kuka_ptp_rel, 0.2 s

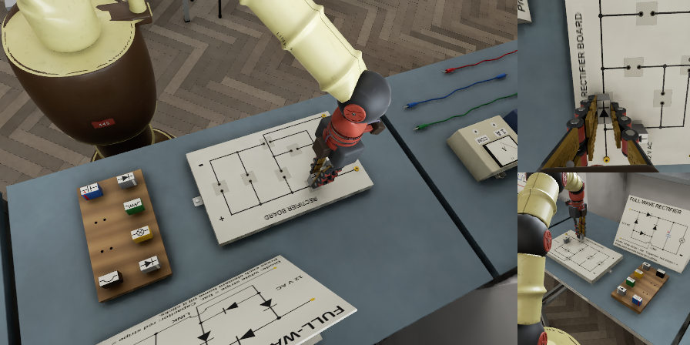R joints -39 46 16 56 0 63 126, 632 481 83, 0 0 -100, -100 -5 0, 19. Torso joints 259. Camera 883 170 743, -40 24 -88, 35 93 9

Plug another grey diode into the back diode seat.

PTP_REL {A1 -0.06, A2 0.21, A3 0.12, A4 -0.03, A5 0.00, A6 -0.30, A7 0.05}
GRIP(0.0)
